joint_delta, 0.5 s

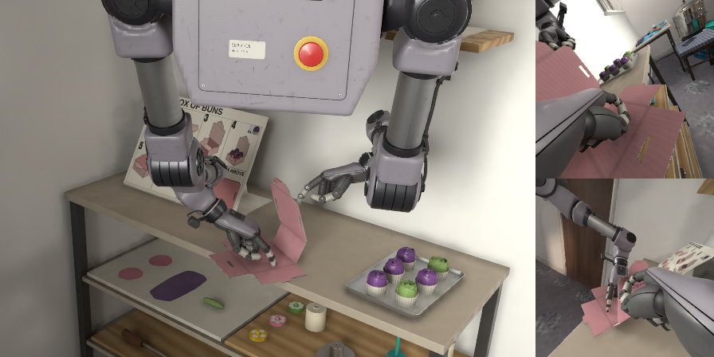R joints 12 -2 86 49 -99 -55, 417 -90 146, -34 28 -90, 34 93 16, 0, tips 33 78 94, 27 111 121, 5 40 64, -11 38 58, -27 36 55. L joints 15 -5 57 45 -76 -102, 412 82 -3, 0 -19 -98, 0 98 -19, 0, tips 33 -78 95, 27 -111 121, 5 -40 63, -11 -38 58, -27 -36 55. Torso joints 680. Base. Camera -981 -81 764, 93 8 -36, 11 -99 4

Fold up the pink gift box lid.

R482513546463520471500t500501500i500499501m500500500r500500500l500500501 L496498506488503504500t500500501i499508502m500500500r500500500l500500500 B500500500
